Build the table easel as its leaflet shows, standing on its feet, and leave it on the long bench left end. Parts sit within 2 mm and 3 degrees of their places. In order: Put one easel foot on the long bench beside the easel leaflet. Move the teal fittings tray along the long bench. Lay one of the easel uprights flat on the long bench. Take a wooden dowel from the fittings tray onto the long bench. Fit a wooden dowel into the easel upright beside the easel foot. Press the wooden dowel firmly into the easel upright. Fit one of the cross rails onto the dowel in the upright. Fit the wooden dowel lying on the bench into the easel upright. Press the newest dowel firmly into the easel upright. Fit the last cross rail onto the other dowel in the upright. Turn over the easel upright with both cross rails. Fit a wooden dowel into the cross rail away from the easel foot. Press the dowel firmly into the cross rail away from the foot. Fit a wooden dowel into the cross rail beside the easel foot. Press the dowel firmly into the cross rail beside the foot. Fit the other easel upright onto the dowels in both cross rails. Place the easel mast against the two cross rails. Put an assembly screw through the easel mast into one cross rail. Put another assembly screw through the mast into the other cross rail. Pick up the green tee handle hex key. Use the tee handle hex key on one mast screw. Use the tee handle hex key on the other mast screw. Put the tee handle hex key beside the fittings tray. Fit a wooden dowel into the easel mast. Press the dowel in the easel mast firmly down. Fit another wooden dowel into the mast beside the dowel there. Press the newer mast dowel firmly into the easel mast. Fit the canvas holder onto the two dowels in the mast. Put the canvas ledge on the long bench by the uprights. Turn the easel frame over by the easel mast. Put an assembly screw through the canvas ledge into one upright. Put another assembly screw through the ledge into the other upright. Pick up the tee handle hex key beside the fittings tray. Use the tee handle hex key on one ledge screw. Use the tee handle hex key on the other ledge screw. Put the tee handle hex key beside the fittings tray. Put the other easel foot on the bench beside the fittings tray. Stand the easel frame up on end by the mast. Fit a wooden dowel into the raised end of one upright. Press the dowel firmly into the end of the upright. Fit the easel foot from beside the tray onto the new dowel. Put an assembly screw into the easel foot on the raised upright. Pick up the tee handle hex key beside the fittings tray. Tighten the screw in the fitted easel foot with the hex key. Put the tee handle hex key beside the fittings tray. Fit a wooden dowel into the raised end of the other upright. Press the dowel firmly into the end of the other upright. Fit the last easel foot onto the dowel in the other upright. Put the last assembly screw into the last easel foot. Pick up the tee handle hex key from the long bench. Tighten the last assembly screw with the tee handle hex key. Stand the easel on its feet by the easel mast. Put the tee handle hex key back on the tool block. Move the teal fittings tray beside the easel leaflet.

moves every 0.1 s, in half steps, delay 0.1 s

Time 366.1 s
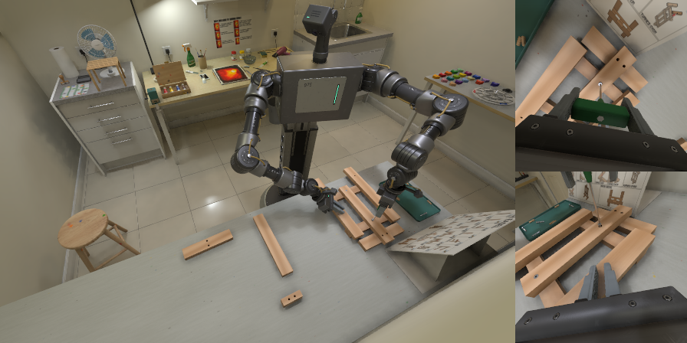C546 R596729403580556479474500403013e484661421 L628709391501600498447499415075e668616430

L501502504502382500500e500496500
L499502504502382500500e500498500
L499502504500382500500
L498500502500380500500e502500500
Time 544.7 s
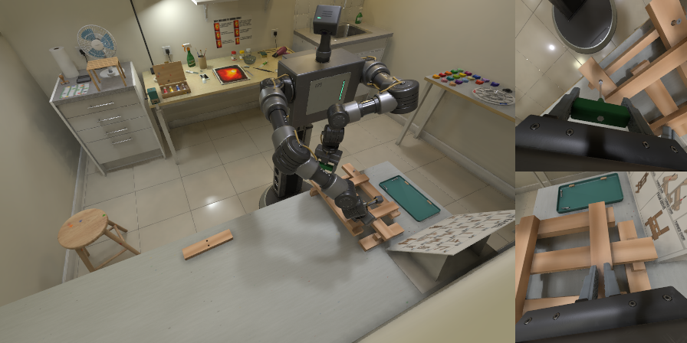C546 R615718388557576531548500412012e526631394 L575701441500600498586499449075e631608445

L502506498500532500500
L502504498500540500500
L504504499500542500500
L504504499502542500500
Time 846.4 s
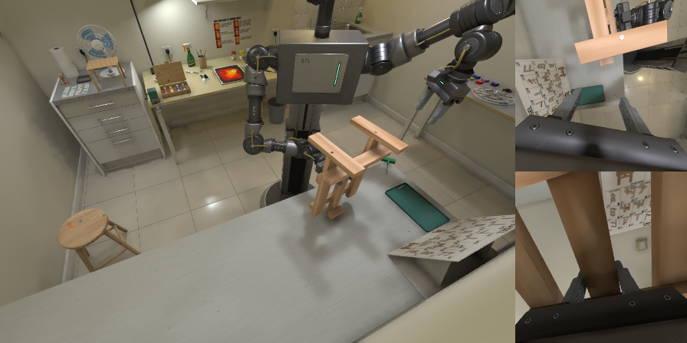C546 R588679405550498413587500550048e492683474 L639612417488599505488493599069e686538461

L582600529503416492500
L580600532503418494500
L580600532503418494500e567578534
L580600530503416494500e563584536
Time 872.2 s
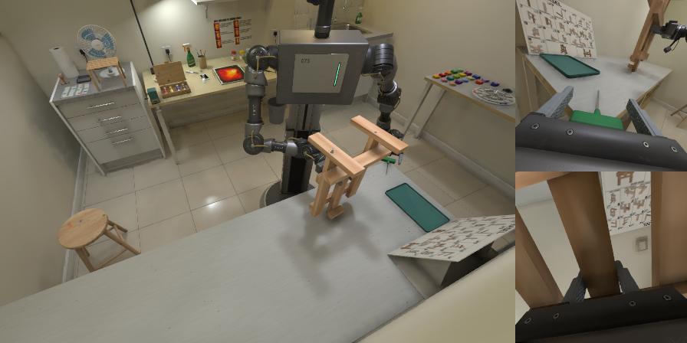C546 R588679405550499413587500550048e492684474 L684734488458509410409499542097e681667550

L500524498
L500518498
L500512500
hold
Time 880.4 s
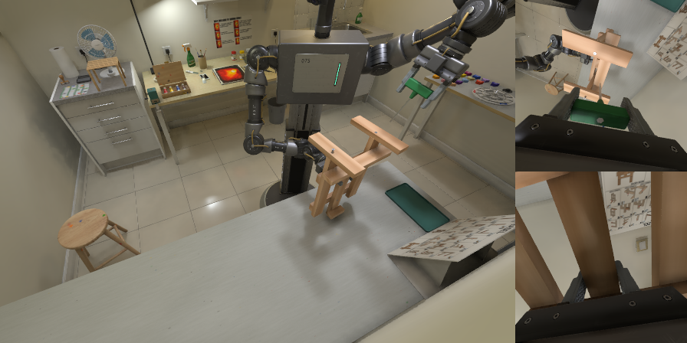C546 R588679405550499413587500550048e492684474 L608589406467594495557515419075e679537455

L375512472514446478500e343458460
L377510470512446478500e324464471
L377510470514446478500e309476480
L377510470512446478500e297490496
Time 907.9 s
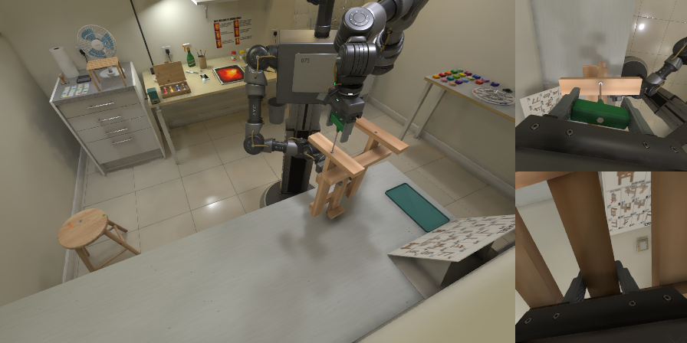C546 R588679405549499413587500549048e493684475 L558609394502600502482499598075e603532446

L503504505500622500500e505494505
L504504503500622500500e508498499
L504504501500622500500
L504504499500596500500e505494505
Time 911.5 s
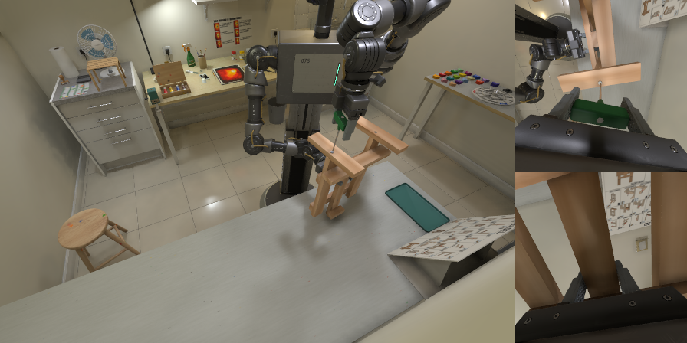C546 R588679405550498413587500550048e492684474 L561607395498600499523499403075e610536439

L497500506500382500500e495494505
L497500506500390500500
L498500502500426500500
hold
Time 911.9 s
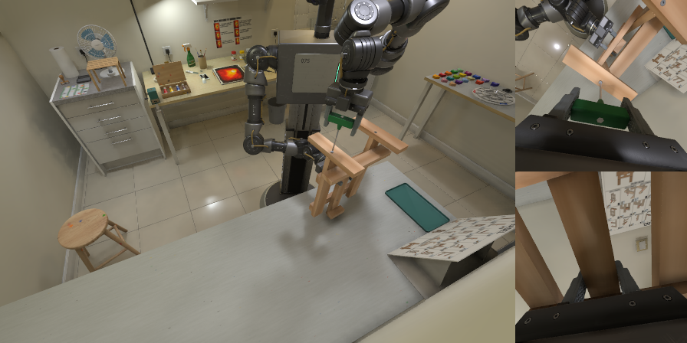C546 R588679405550498413587500550048e492684474 L560607396500600498584499446075e610535440

hold
L500498500500500500500
hold
L500502500
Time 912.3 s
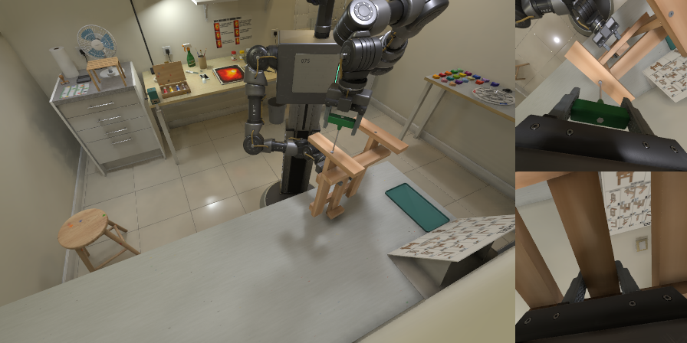C546 R588679405550498413587500550048e492684474 L560607396500600498588499452075e609536439

L498508498
L498510498502500500500e498500500
L500508498
L500506498500524500500
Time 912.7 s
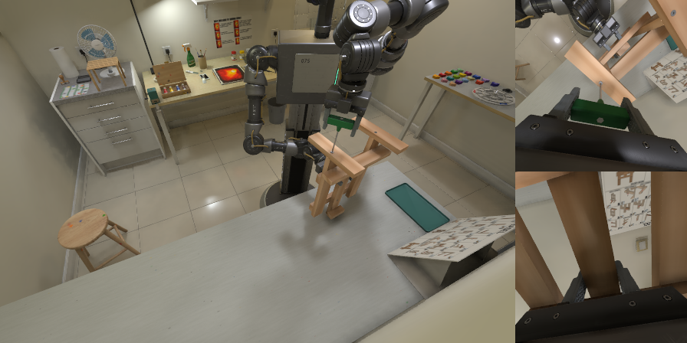C546 R588679405550498413587500550048e492684474 L560608396500600499588500452075e609536439

L503506496500566500500
L503502494498600500500
L503502494498618500500
L501502494498622500500e496478524
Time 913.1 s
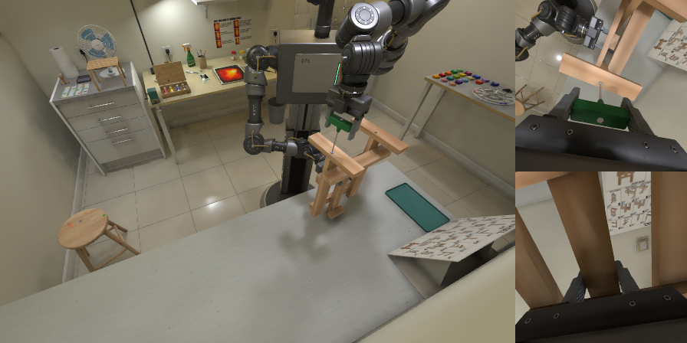C546 R588679405549499413587500549048e492684475 L560609395499600499556500417075e610535440

L501502494500622500500
L499502494500620500500
L499504492498620500500
L499504494498622502500e493498505
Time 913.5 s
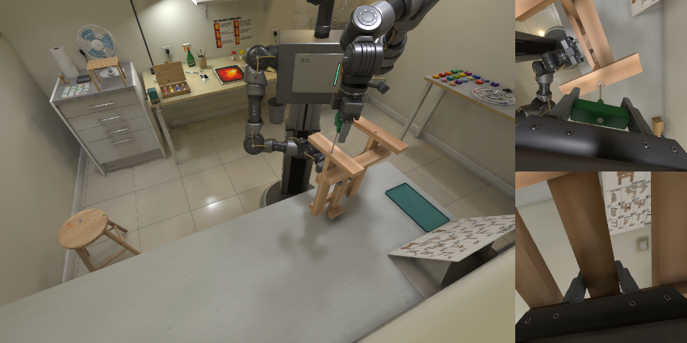C546 R588679405549498413587500549048e493684475 L561609395498600501478500402075e608531444

L499504496498620502500e494504497
L497504495500622500500e491508494
L495504493500620500500e487506496
L493504495500620500500e488506498
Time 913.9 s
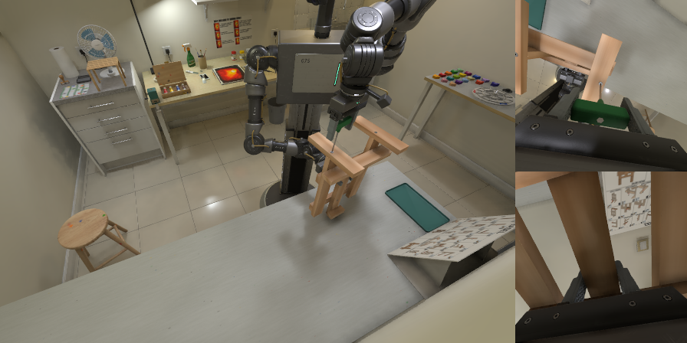C546 R588679405549498413587500549048e493684475 L560609394498600502414500449075e607532444

L494504497498622502500e489502502
L496504499498622502500e489502504
L496504499500622502500e489502502
L496504499500622500500e490502500
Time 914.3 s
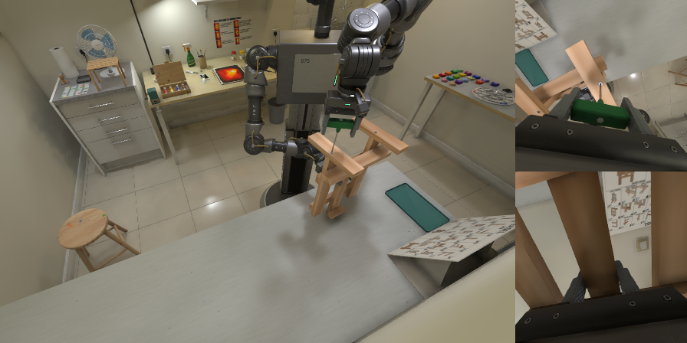C546 R588679405549498413587500549048e493684475 L559609394499600503404499527075e605532445

L494504499498622500500e492500501
L496504501498620502500e496500501
L497504504500620502500e499500504
L501504504500622502500e500498502
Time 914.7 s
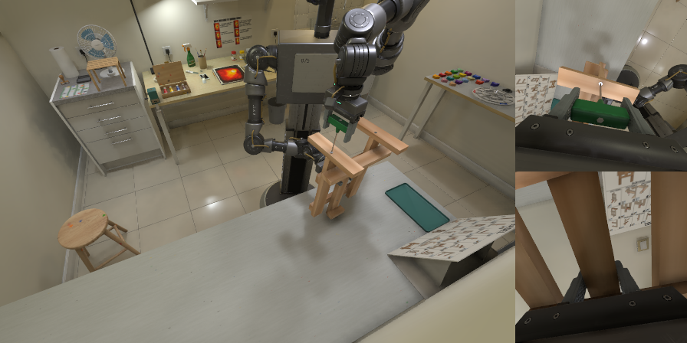C546 R587679405549498413587499549048e493684475 L558609394501600502463499593075e603532445

L502504502500622500500e502496502
L502504502500622500500e502496500
L502504502500622500500e504496503
L502504502500622500500e508496503
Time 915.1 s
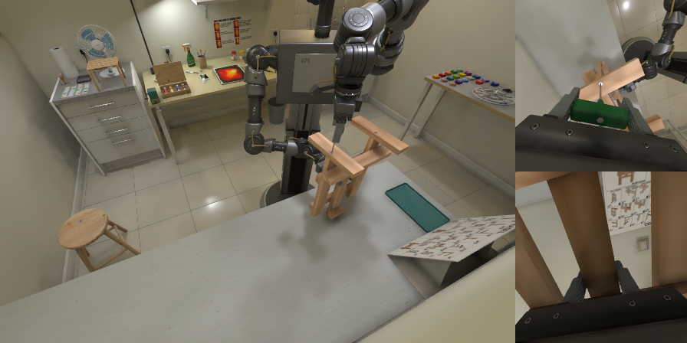C546 R588679405549499413587500549048e493684475 L558609395502600501533498595075e603532446

L504504501500622500500
L504504501500598500500
L504504499500556500500
hold
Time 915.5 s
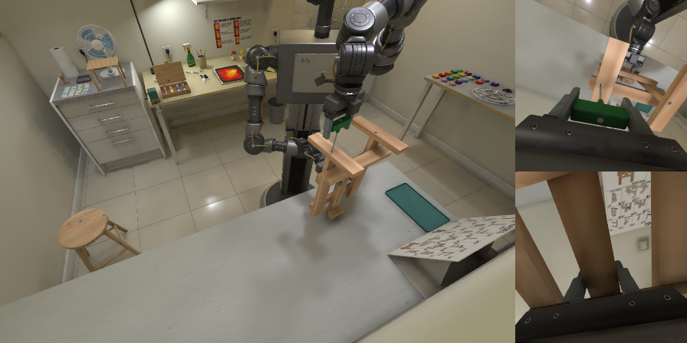C546 R588679405549498413587500549048e493684475 L559609396501600500587499549075e604529448

hold
L500504498498502500500
hold
hold
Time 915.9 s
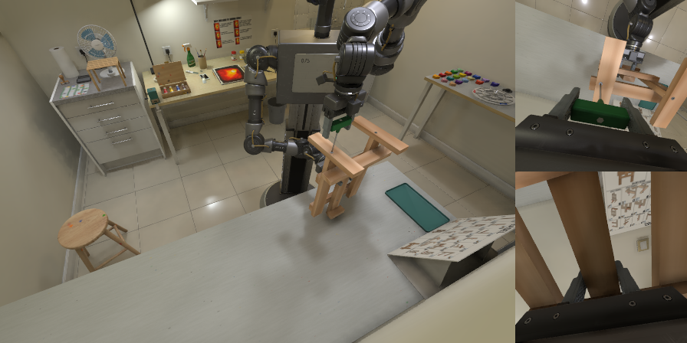C546 R588679405549499413587500549048e493684475 L559609396501600499588499548075e604529448

L500498498500500500500
L500492498500498500500
L498488498
L498484498498492500500
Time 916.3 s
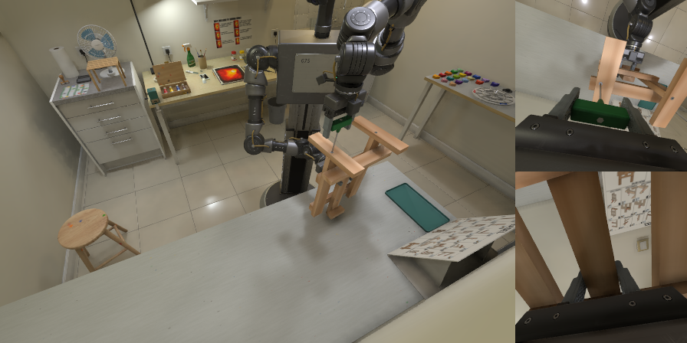C546 R588679405549499413587500549048e493684475 L559609396502600500588499548075e604529448

L498492498500456500500
L498496498500416500500
L497502495500392500500
L497500493500390500500
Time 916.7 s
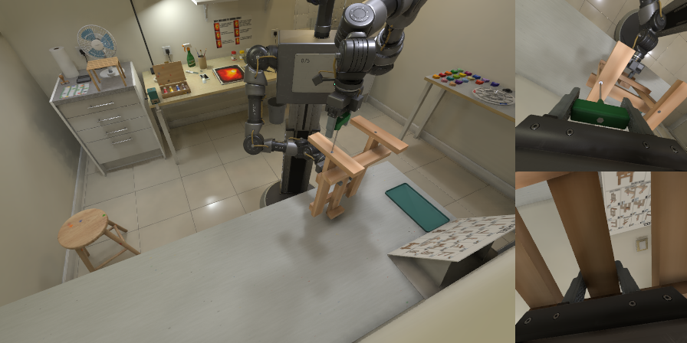C546 R588679405550499413587500550048e492684475 L558607395502600500556499583075e603531447

L497500495500388500500
L499498496500390498500
L501500496500390498500
L503502494500390500500
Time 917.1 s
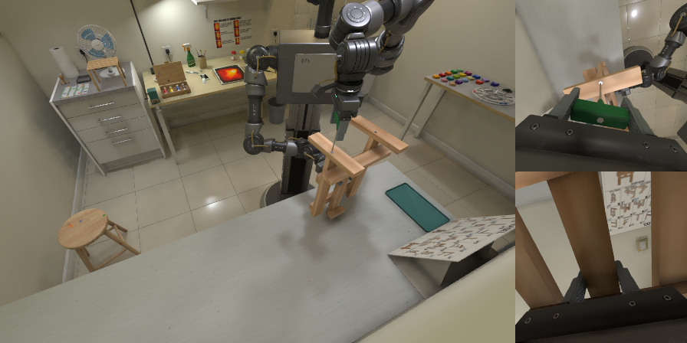C546 R588679405550498413587500550048e492684475 L558607394502600501484499599075e602535443

L503502494500388500500e502514486
L505500495500390500500e501508492
L503500496500388498500e502502498
L503500496500388500500e509500495
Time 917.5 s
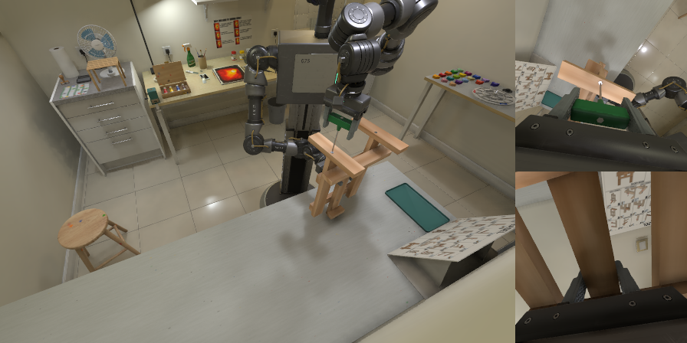C546 R588679405550499413587500550048e492684474 L559607394500600502426499567075e603537440

L505500497500388500500e511498496
L507500497500390500500e513498496
L507500497500388500500e513498496
L506500499500390500500e514498499
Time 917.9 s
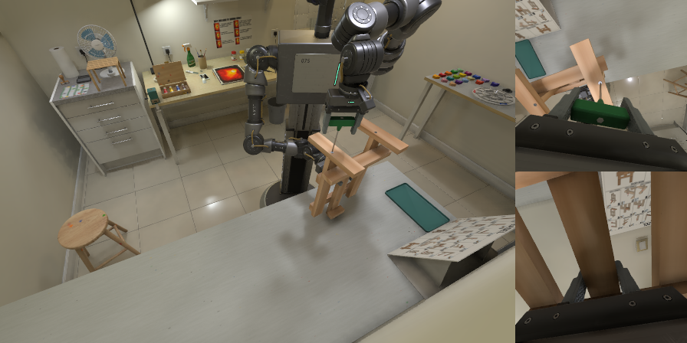C546 R588679405550499413587500550048e492684474 L560607393499600502400499496075e605537440

L506502501500388500500e515498497
L506502503500388500500e513496498
L504500503502390500500e511496498
L503500505502390500500e508496499
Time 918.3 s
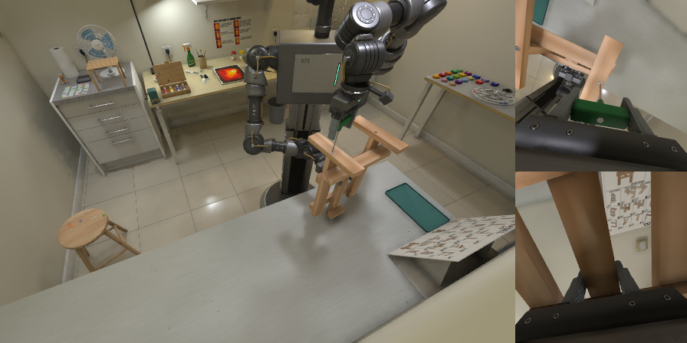C546 R588679405550499413587500550048e492684474 L561608394498600501438499421075e609537439

L501500504500388500500e506496499
L501500504500394498500
L500498502500432500500e502500498
L500500500500470500500
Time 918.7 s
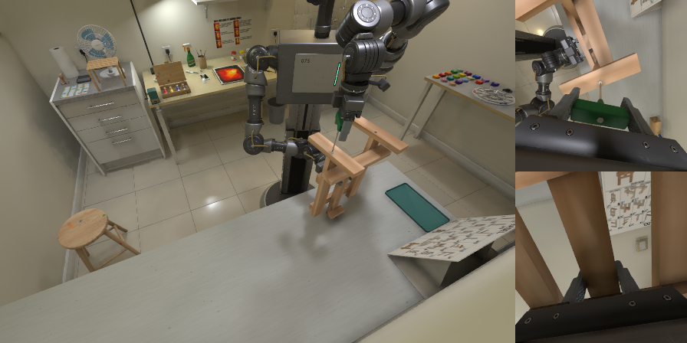C546 R588679405550498413587500550048e492684474 L561607395498600499500499400075e610537439

hold
hold
hold
L500502500
hold
